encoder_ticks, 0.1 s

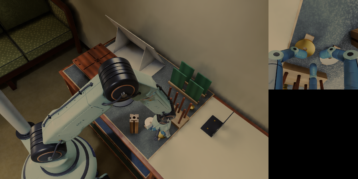R joints 25 40 109 13 27 -120, 437 -186 874, 4 6 -100, 10 99 6, 31, tips 0 -24 133, 21 11 133, -20 12 133. Torso joints 322. Base. Camera 52 -391 1876, 39 40 -83, 72 -69 0
2331,2503,3292,2195,2355,678,31,0,-24,133,21,11,133,-20,12,133,322,0,0,2048

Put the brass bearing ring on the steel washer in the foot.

2395,2490,3321,2420,2373,556,32,0,-25,133,21,12,133,-20,12,133,322,0,0,2048
